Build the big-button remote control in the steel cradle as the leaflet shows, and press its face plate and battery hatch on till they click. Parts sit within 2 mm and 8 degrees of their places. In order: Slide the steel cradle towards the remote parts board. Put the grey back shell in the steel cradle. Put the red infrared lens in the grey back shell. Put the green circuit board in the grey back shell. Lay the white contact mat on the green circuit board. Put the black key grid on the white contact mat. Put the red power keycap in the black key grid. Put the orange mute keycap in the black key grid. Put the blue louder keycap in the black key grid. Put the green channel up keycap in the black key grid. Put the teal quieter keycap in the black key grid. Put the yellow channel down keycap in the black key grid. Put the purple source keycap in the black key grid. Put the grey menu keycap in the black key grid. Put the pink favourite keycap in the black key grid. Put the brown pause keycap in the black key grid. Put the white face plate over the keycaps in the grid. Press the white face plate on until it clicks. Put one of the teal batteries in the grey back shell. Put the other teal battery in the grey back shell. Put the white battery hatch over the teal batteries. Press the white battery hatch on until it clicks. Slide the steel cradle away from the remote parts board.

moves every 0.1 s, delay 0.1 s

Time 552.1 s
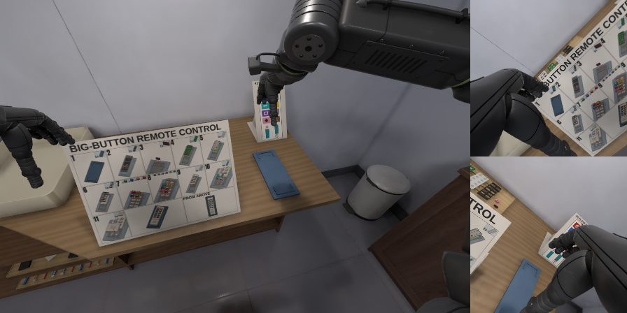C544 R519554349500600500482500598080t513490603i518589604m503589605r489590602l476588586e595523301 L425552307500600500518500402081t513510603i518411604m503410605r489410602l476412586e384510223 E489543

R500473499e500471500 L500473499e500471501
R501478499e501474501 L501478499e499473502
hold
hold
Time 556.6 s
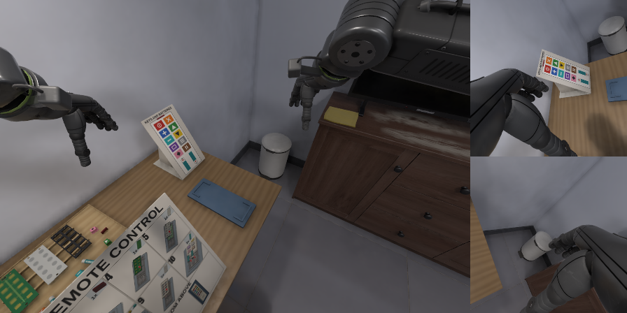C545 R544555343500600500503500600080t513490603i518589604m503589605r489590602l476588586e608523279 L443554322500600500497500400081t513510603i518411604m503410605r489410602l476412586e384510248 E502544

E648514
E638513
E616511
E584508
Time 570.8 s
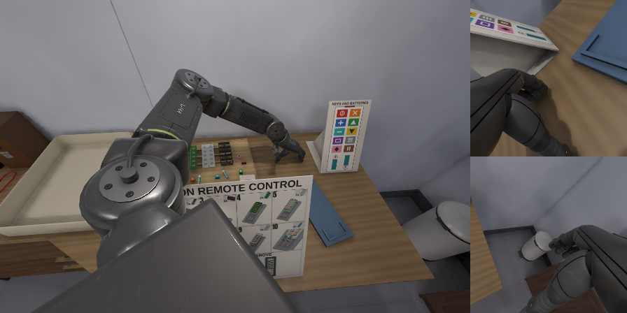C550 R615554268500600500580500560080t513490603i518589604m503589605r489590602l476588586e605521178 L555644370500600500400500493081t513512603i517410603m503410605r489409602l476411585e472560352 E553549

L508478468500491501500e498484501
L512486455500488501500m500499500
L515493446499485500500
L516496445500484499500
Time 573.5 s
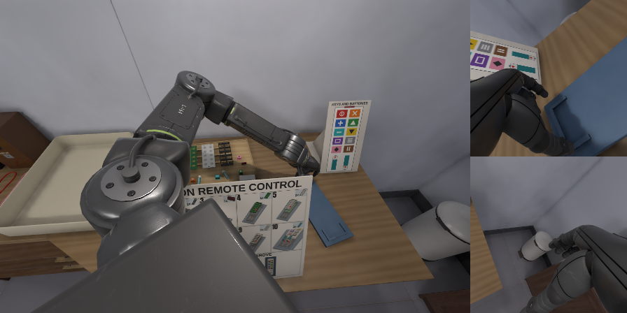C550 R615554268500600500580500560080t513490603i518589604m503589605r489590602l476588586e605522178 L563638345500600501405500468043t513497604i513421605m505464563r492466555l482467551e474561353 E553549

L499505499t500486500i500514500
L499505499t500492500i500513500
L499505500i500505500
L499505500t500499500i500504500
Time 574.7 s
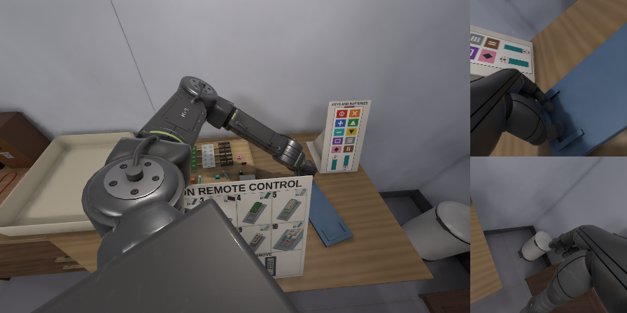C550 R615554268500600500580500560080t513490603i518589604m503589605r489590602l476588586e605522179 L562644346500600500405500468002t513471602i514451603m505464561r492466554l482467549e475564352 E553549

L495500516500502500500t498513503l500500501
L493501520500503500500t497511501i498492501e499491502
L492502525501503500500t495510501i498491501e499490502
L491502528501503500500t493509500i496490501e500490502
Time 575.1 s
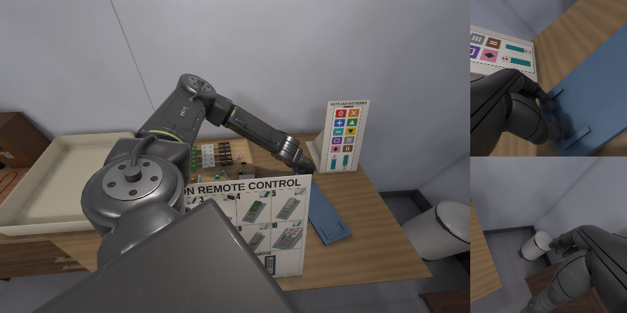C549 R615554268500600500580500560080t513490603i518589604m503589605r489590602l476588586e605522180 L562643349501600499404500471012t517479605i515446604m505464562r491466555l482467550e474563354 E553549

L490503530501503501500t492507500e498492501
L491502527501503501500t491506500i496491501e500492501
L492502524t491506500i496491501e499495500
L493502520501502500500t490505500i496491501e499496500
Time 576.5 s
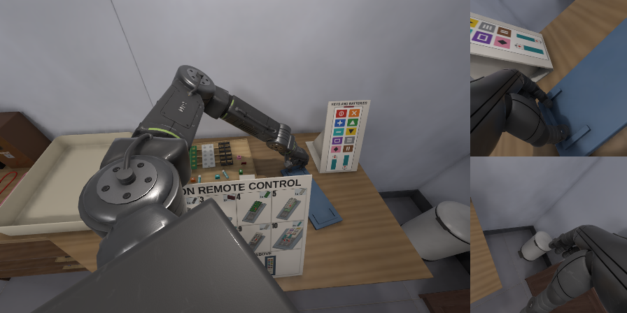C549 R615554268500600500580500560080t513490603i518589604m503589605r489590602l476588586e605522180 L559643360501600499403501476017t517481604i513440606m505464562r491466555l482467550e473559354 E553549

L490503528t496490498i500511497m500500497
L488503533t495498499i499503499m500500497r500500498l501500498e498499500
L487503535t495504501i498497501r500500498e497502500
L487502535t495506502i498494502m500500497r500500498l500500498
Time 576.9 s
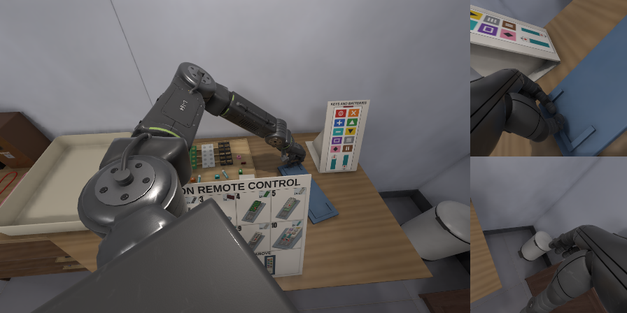C549 R615554268500600500580500560080t513490603i518589604m503589605r489590602l476588586e605522180 L557643367500600499403500478000t519469602i516451603m505464558r492467552l483467547e474557354 E553549

L488502534501500500500t494507502i497493502m500499499r500499498l500499499
L488502534t494507502r500499499
L489503533501501500500t493507501i497494501m500500502r500499501l500500501
L488503534m500501503r500500502
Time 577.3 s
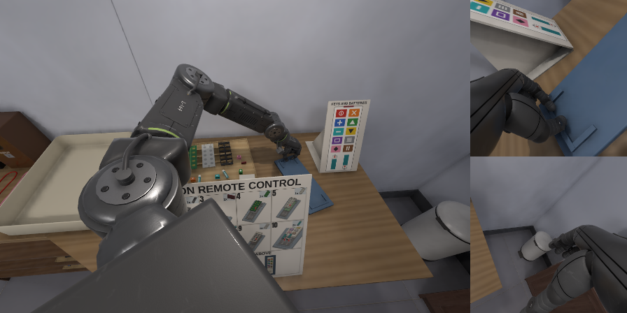C549 R615554268500600500580500560080t513490603i518589604m503589605r489590602l476588586e605522180 L555643375500600499402500478006t520473603i515447604m505463556r492466550l482466546e473558354 E553549

L488503533t493506501i498496501r500500502l500501502
L489503530m500500502r500500502
L490503525m500500502
L493503515l500500501
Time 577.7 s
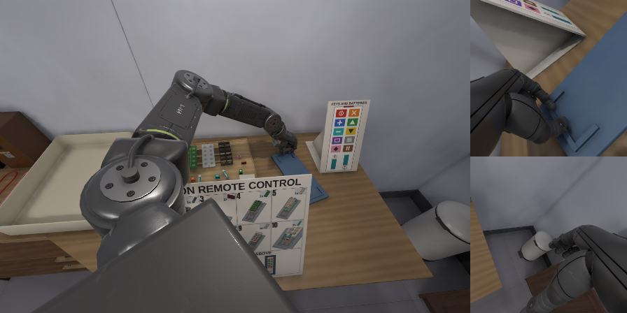C549 R615554268500600500580500560080t513490603i518589604m503589605r489590602l476588586e605522180 L553643382500600499402500479008t521475603i516445605m505464559r492466553l482467548e472561354 E553549

L495502508i497497500r500500501
L497495502m500500501
L497486500t492505501r500500501
L498478500
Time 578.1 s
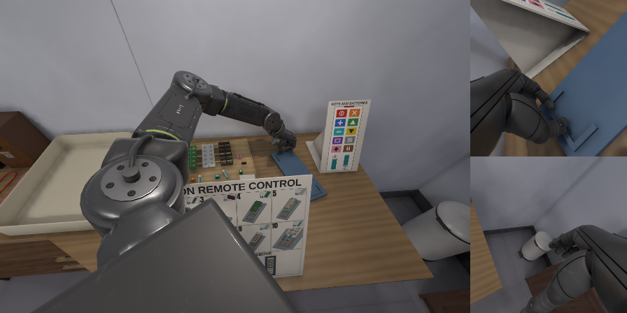C549 R615554268500600500580500560080t513490603i518589604m503589605r489590602l476588586e605522179 L553642383500600500402500479009t520475603i514443605m505464561r492466554l482467549e471561353 E553549

L498473501l501500501e495484502
L499479498i499499500m500500501r500500501
Lt499501500
Ll500500501
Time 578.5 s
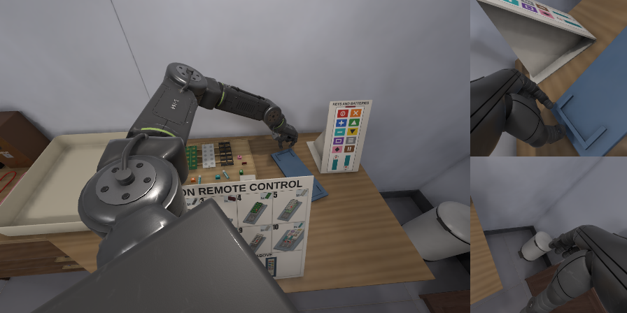C550 R615554268500600500580500560080t513490603i518589604m503589605r489590602l476588586e605521178 L553635383500600500402500478015t513480604i513441605m505464562r492466555l482467549e469556353 E553549

hold
hold
hold
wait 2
L500498498
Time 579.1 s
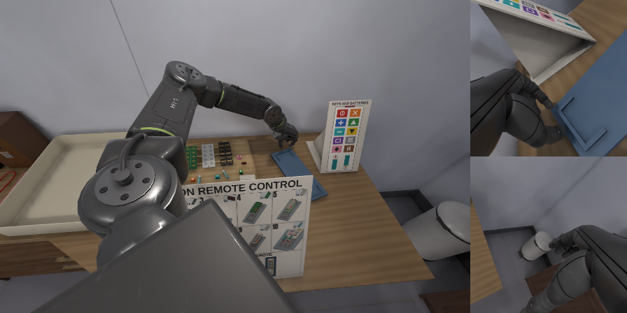C550 R615554268500600500580500560080t513490603i518589604m503589605r489590602l476588586e605521178 L553635382500600500402500479016t513480604i512441605m505464562r492466555l482467550e469556353 E553549

hold
hold
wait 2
Lt500504501i501495501m500500504
Lt499512502i500486502m499495520
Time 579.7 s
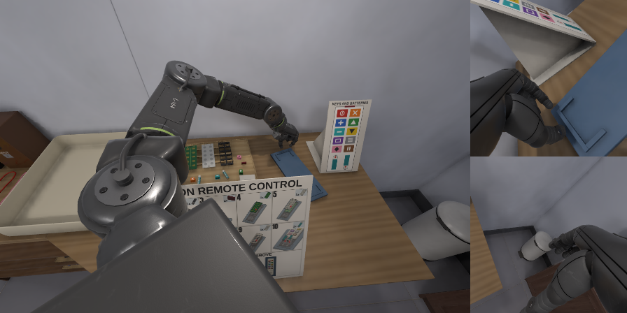C550 R615554268500600500580500560080t513490603i518589604m503589605r489590602l476588586e605521178 L553635382500600500402500479016t513481604i512441605m505464562r492466555l482467550e469556353 E553549

Lt500522501i505477501m498476537
Lt500525499i505478499m499456538
Lt500519497i505485497m500456523
Li504492498m502468507
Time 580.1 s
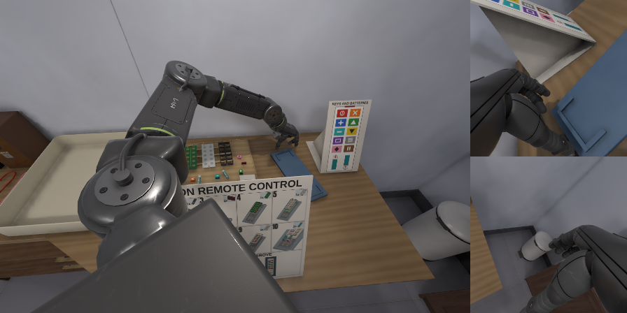C550 R615554268500600500580500560080t513490603i518589604m503589605r489590602l476588586e605521178 L553635382500600500402500479066t513504605i517416606m503434604r492466555l482467550e469556353 E553549

Lt500504499m502484500
hold
hold
L490497498500502501500t500493502i500503501m500502500
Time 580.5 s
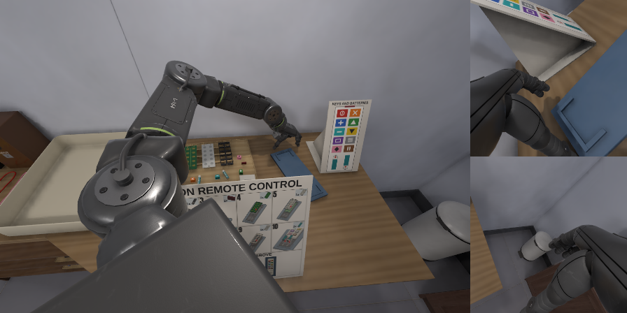C550 R615554268500600500580500560080t513490603i518589604m503589605r489590602l476588586e605521178 L553635382500600500402500479081t512511603i520411604m506411606r492466555l482467550e469556353 E553549

L479494497500504502500t500489501i500509501m500508500
L461490496499508504500t500494502i500506502m500503500
L446487495499511505500t500487502i500507501m500508500r500500499l500500499
L434484494499513507500t500498499i500501499m500502499r500500501l501500500
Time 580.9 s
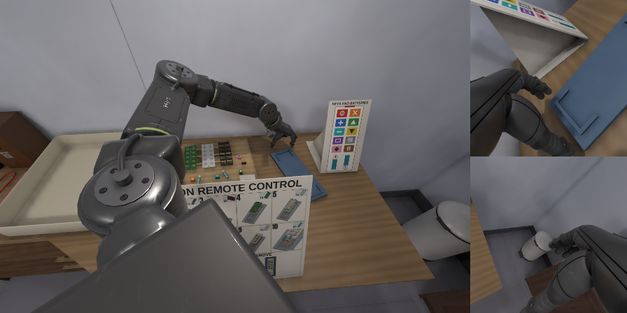C550 R615554268500600500580500560080t513490603i518589604m503589605r489590602l476588586e605521178 L546633382498600500401498483073t512503605i520418606m506416606r492466555l482467550e464555353 E553549

L428483494499514507500t500500499m500504500l501500500
L426482493499515508500t500503498i500500499m500503500r500500501l500500501
L425483493499515508500t500495500i500503500m500506500r500500499l499500500
L424483492499515509500t501479500i499511501m500512499r500500497l500500498
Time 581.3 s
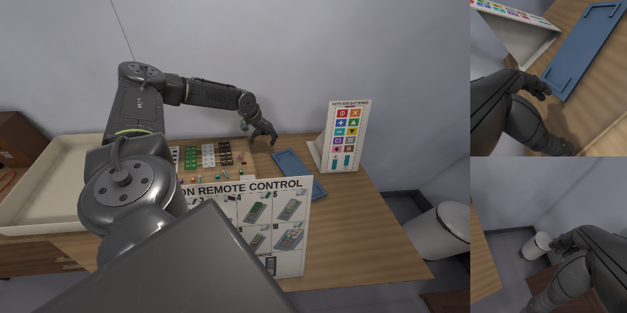C550 R615554268500600500580500560080t513490603i518589604m503589605r489590602l476588586e606521178 L521628380490599501401490500065t513499605i520421605m506422605r492466556l482467550e443554347 E553549

L424482492500515509500t500501500i500501500m500499500r500501500l500500499
L424482492500515509500m500496500r500500501l501500500
L424482492500515508500l500500501
L424482492500515508500e460503468
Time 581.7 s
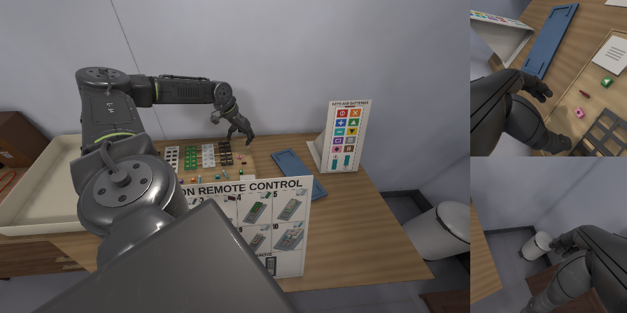C550 R615554268500600500580500560080t513490603i518589604m503589605r489590602l476588586e606521178 L498622378481598504403481515063t513498605i520423606m506422605r492466555l482467550e428553339 E553549

L424482492501515508500
L424483492501515508500
L424483492502515508500e468498468
L424483491502515509500e471489469
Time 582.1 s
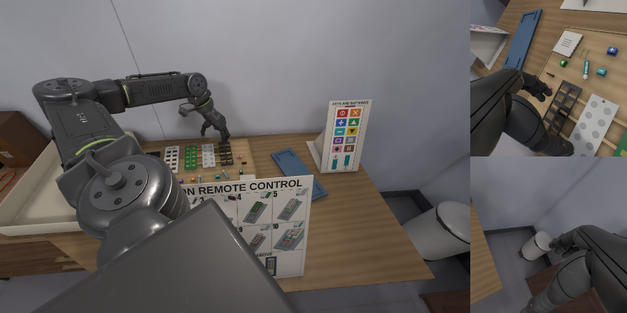C550 R615554268500600500580500560080t513490603i518589604m503589605r489590602l476588586e606521179 L478618377476597509407474528065t513500605i520422605m506422605r492466556l482467550e419553331 E553549

Re500499501 L424483491502515509500e475479470
L425483492502515508500e479472471
L429483492502514508500e483466473
L441485494502512506500e489467479
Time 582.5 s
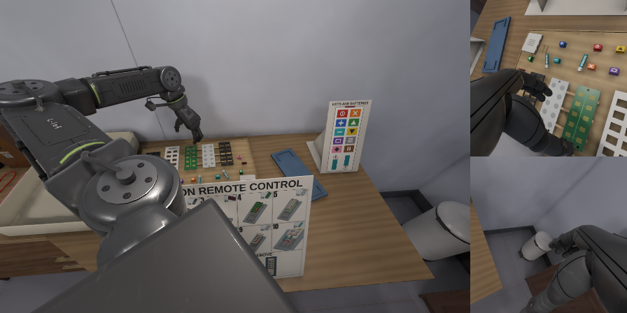C550 R615554268500600500580500560080t513490603i518589604m503589605r489590602l476588586e606521179 L454613375470594515415467541065t513500605i520422605m506422605r492466556l482467550e410549321 E553549

L455488495502509505500e494471485
L473492497e497482491
L486495498501503502500e499488495
Le500496499
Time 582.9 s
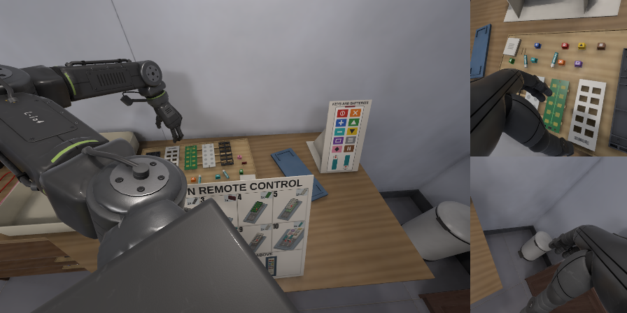C550 R615554268500600500580500560080t513490603i518589604m503589605r489590602l476588586e606521179 L441610374468592520421462548065t513500605i520422605m506422605r492466556l482467550e407540316 E553549

hold
hold
hold
L496503496499496499500e500494498
L491507492498492496500e499490495
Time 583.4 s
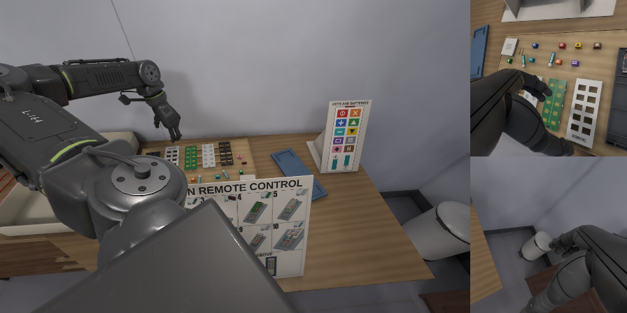C550 R615554268500600500580500560080t513490603i518589604m503589605r489590602l476588586e606521179 L440609374467592520422461549065t513500605i520422605m506422605r492466556l482467550e407539315 E553549

L485512488497486493500
L480515484496482490500
L476518481496479489500
L474519480496477488500
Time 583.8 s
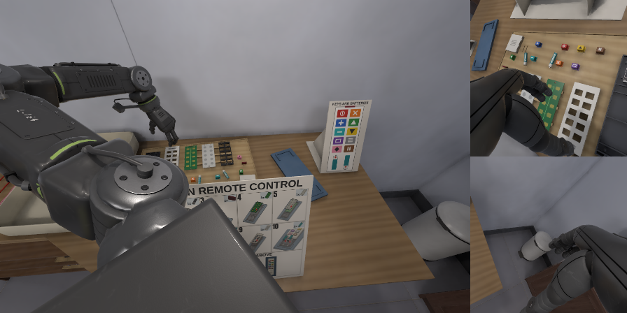C550 R615554268500600500580500560080t513490603i518589604m503589605r489590602l476588586e606521179 L436613370472595513413469538065t513500605i520422605m506422605r492466556l482467550e406537313 E553549

L474520480496477487500
L474521479497477487500e486517473
L474522479498477486500
L474524478499477487500
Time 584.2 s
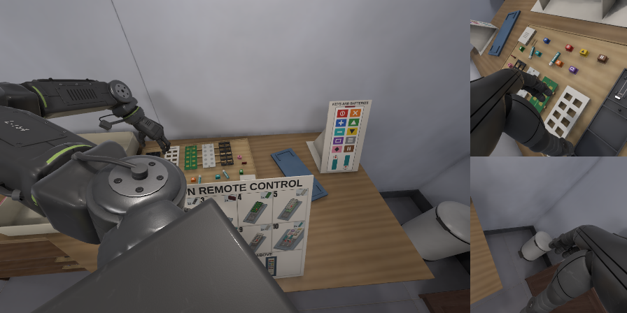C550 R615554268500600500580500560080t513490603i518589604m503589605r489590602l476588586e606521179 L428620364483598503403482516065t513500605i520422605m506422605r492466556l482467550e402540306 E553549

L474529479500477487500
L476534480500478488500
L482536484500483491500
L489533489500489494500
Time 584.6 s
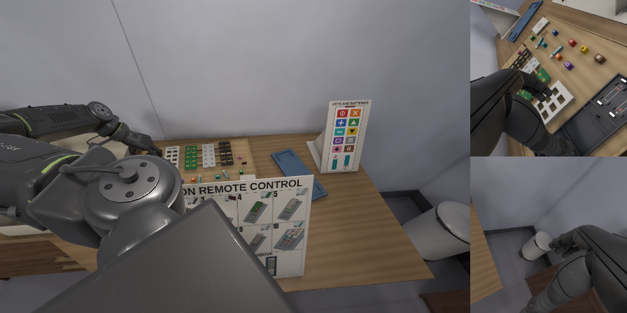C550 R615554268500600500580500560080t513490603i518589604m503589605r489590602l476588586e606521179 L421629358496600500400496492065t513500605i520422605m506422605r492466556l482467550e398547297 E553549

L495523494
hold
hold
hold
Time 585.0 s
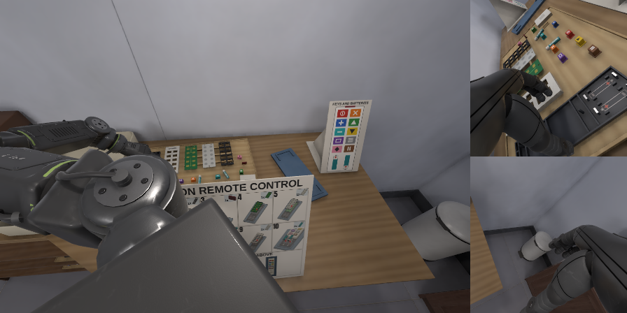C550 R615554268500600500580500560080t513490603i518589604m503589605r489590602l476588586e606521179 L419636357500600500401500486065t513500605i520422605m506422605r492466556l482467550e398553294 E553549

hold
L499508499
L498516499t500495500i500502500m500503500r500500499
L498521500t500499500i500501500m500501500r499500500
L499520500t500495500i500503500m500503500r500500499
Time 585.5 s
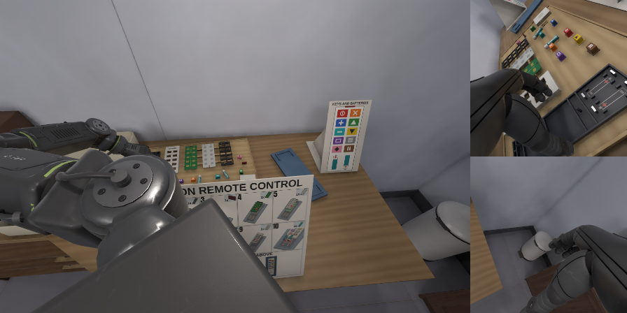C550 R615554268500600500580500560080t513490603i518589604m503589605r489590602l476588586e606521179 L419639357500600500401500485064t513499605i520422605m506422605r492466555l482467550e398555295 E553549

Lt500501500i500499500m500499500r500500501
Lt500498500i500502500m500503500
L500502499t500496500i500505500m500505500
Lt500496500i500504500
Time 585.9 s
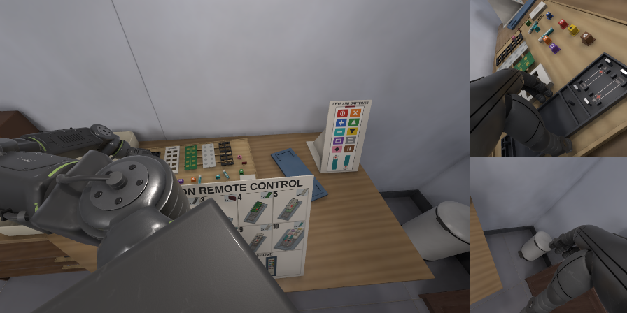C550 R615554268500600500580500560080t513490603i518589604m503589605r489590602l476588586e606521179 L419644357500600500401500486060t513497605i520424605m505424605r492466556l482467550e399558296 E553549

Lt500496500i500505500m500505500
Lt500501500i501500500m500501500
Lt500494500i500503500m500503500r500500499
Lt500488500i499505500m500505500r500500497l500500498
Lt501483499i499507500m500508499l501500498
Lt501485499i499508500
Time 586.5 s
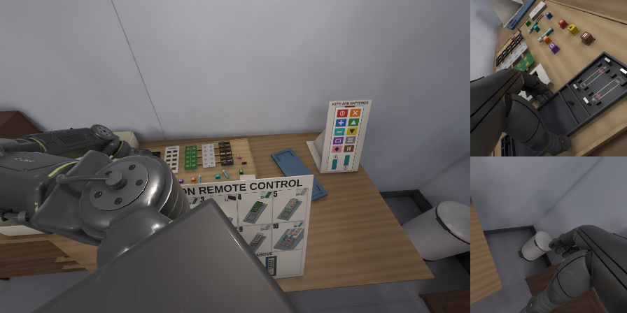C549 R615554268500600500580500560080t513490603i518589604m503589605r489590602l476588586e606521179 L418644357500600500401500486055t513494605i520427605m505426605r492466555l482467550e398558296 E553549

L500499499t501485499i500509500m500509499r500500498l501499498
L500491499r500500498
L502482499r500500498l500500498
L514471503r500500498l500500498
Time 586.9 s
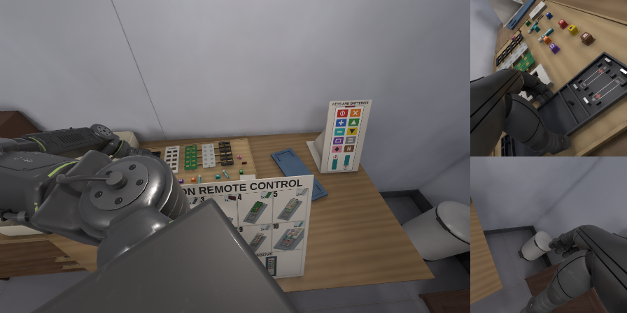C550 R615554268500600500580500560080t513490603i518589604m503589605r489590602l476588586e606521179 L418643357500600500401500486053t513493605i520428605m506428605r492466552l483466547e398558296 E553549

L529467507
L547470512r500500498l500500498e502477511
Re500498500 L560477515e505480519
L568483516r500499498l500499498e508484526
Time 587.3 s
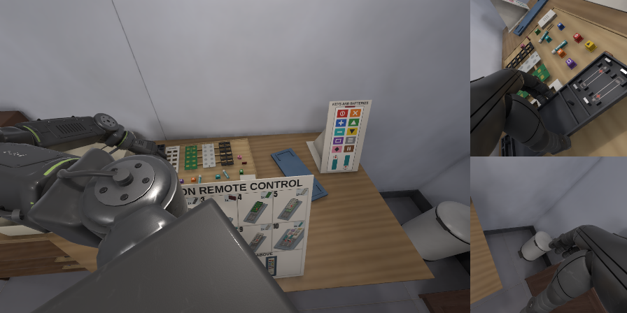C549 R615554268500600500580500560080t513490603i518589604m503589605r489590602l476588586e606522179 L427634359499600500401499485053t513493605i520428605m506428605r492466550l482467545e398553296 E553549

L571487516500499499500e511486531
L573487516
L573488514
L574489513t502484498r499499499l500499500
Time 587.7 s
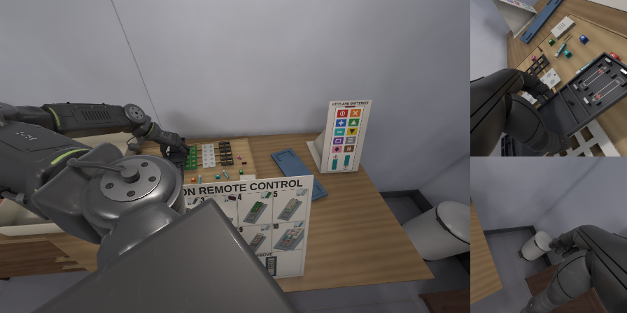C550 R615554268500600500580500560080t513490603i518589604m503589605r489590602l476588586e606521179 L449630365499600500401499485053t513493605i520428605m506428605r492465548l482466543e401547305 E553549

L574490512
L575490511501499499500
L575491509
L575492507
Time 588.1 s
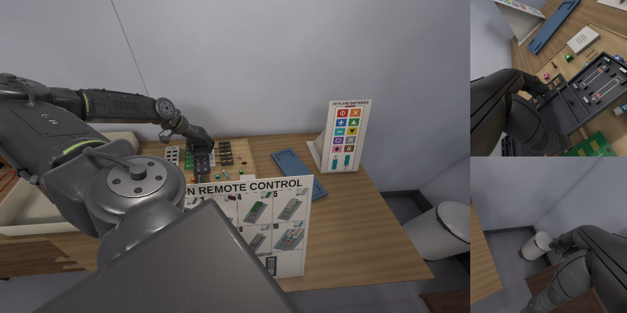C550 R615554268500600500580500560080t513490603i518589604m503589605r489590602l476588586e606521179 L472627369499600500401499484053t514493604i520428605m506428605r491465547l482465543e408545317 E553549

L575493506501499498500
L576495504501498498500
L576496502
L576498499501497498500
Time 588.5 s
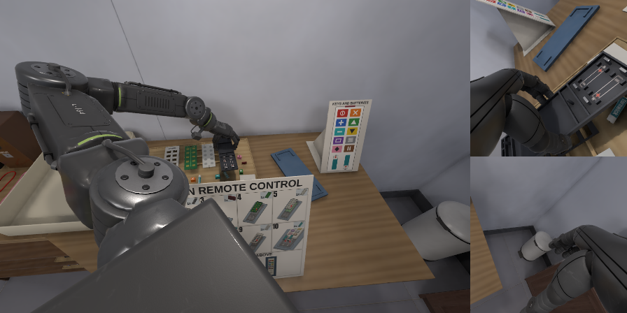C550 R615554268500600500580500560080t513490603i518589604m503589605r489590602l476588586e606521179 L495625371500600500401500483053t514493604i520428605m506428605r491465547l482465543e417546330 E553549

L576499497502496498500
L575501494502495498500
L575503492502495498500
L574506488502495498500t500484499m499507499r500499499
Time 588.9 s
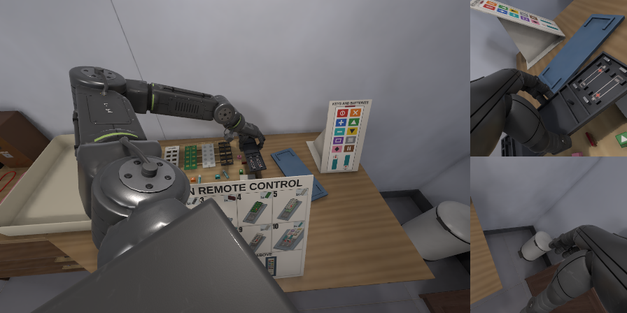C550 R615554268500600500580500560080t513490603i518589604m503589605r489590602l476588586e605521179 L518625370502600501402502479053t514493604i520428605m506428605r491465547l482465543e429552340 E553549

L573509485502494497500
L571512481503493497500e556524520
L569514478503492496500e556527515
L565517475503491497500e556527511
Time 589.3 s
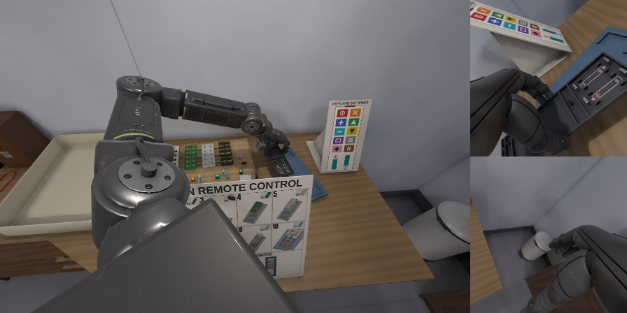C550 R615554268500600500580500560080t513490603i518589604m503589605r489590602l476588586e605521178 L543629365504600502404505472053t513493604i520428605m505428605r491464547l482465543e449562349 E553549

L559519473503491497500
L545521477503492497500
L531520483
L516515490502496498500
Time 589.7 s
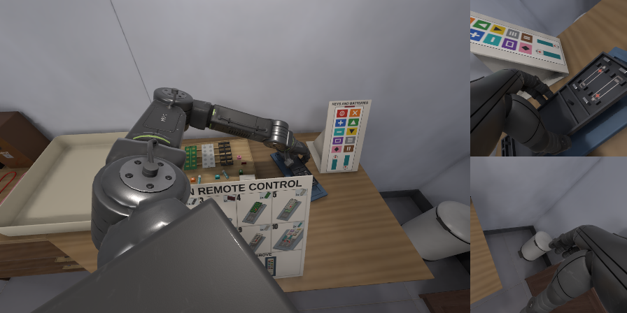C550 R615554268500600500580500560080t513490603i518589604m503589605r489590602l476588586e605521178 L558635358506600505406508465053t513493604i520428605m505428605r491464547l482465543e460569350 E553549

hold
hold
hold
hold
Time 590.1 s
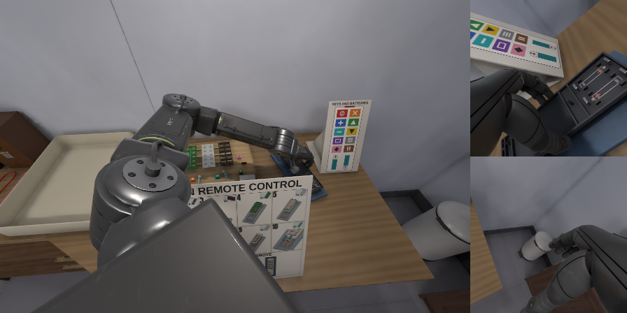C550 R615554268500600500580500560080t513490603i518589604m503589605r489590602l476588586e605521178 L561638357508600506408509463053t513493604i520428605m505428605r491464547l482465543e464573350 E553549

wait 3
L499499500
hold
L499500500
hold
hold
L498500499500501500500t499484499i499508500m501507500
L498502498
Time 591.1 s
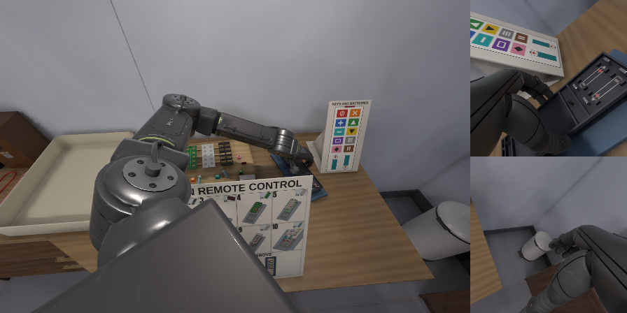C550 R615554268500600500580500560080t513490603i518589604m503589605r489590602l476588586e605521178 L561638357508600506408509463053t513493604i520428605m505428605r491464547l482465543e464573349 E553549

L497505498
L498508498500501500500
L499508498
L500506498t502485499m499508499
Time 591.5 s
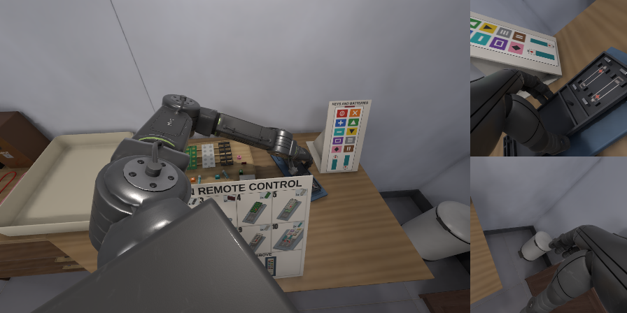C550 R615554268500600500580500560080t513490603i518589604m503589605r489590602l476588586e605521178 L561640357508600506407509464053t511493605i520428606m506427606r491464547l482465543e464574349 E553549

hold
L500501498499500499500
L500502498
L500502499498500499500
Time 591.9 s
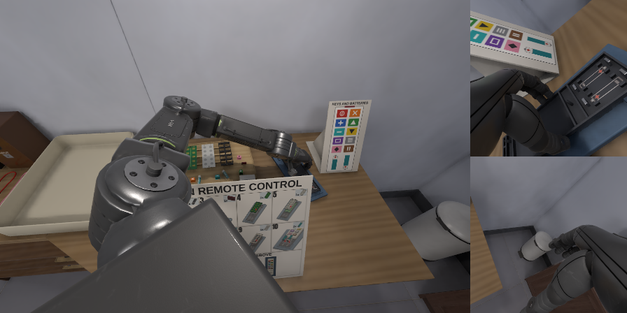C550 R615554268500600500580500560080t513490603i518589604m503589605r489590602l476588586e605521178 L561641356508600506407509464053t511493605i520428606m505427606r491464547l482465543e465574349 E553549

L499502499
L498502499t503485499i499508499m500508498
L498502499499500500500
hold
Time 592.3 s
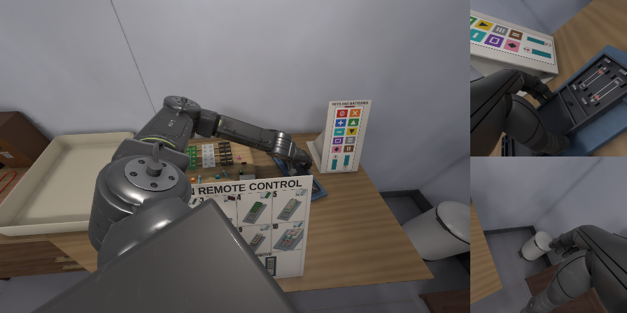C550 R615554268500600500580500560080t513490603i518589604m503589605r489590602l476588586e605521179 L561642356508600504407509464053t511493604i520428606m505427606r491464547l482465543e464574349 E553549

L498501499499500501500
L499501499499500502500
L500502500499500504500
L500502500498500505500
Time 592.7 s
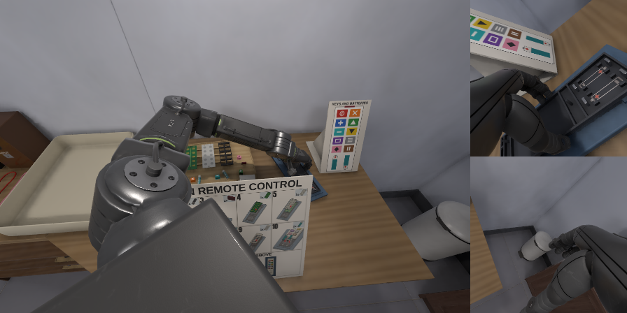C550 R615554268500600500580500560080t513490603i518589604m503589605r489590602l476588586e605521179 L560642356507600503407508464053t512493605i520428605m506427605r491464547l482465543e464574349 E553549

L501502500498500505500
hold
L500502500499500503500
Lt502488499i499506500m500506499
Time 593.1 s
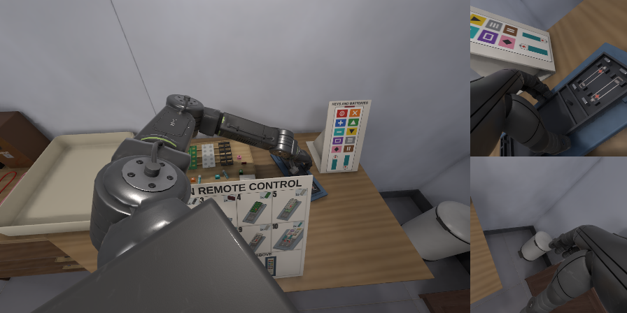C550 R615554268500600500580500560080t513490603i518589604m503589605r489590602l476588586e605521179 L561642356502600501407502464053t512494604i520428605m506428605r491464547l482465543e467574350 E553549

L500503500t501496500i500502500m500502500
Lt500501500i500499500m500499500
L499503499i500498500m500498500
Lt500501500i500498500m500498500
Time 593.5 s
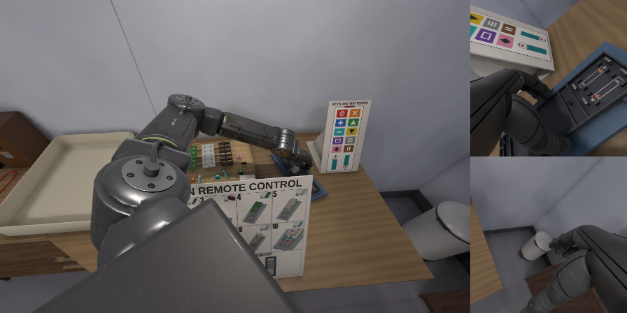C550 R615554268500600500580500560080t513490603i518589604m503589605r489590602l476588586e605521179 L561642356501600500406501465055t512495604i520428605m506427605r491464547l482465543e467574350 E553549

L499500499t500502500i500497500m500497500
Lt500506500i500494500m500495500r500501501l500501501
Lt500507500l500500502
Lt500506500m500497501r500502505l500501503
